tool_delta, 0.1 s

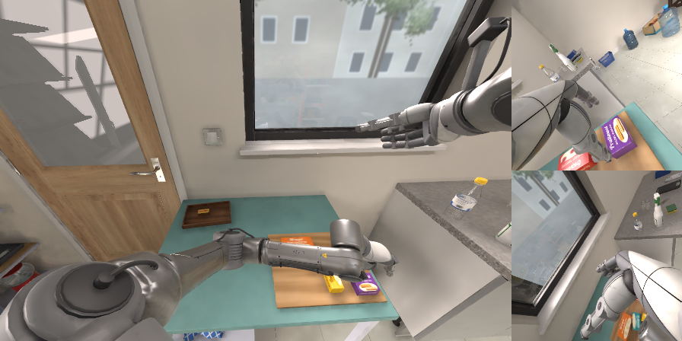R 279 128 387, -53 44 73, 85 34 41, 104, tips 9 -10 133, 25 112 135, 7 113 135, -11 113 131. L 382 580 305, 15 99 7, -99 15 -4, 92, tips 10 3 134, 25 -103 137, 6 -106 135, -11 -43 72. Base. Camera 692, 0 52 85, 100 0 0

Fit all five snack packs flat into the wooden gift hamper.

R500500500500500500500 L499499518486505500499t500498500i500493498m500502500r500500499 B500500500
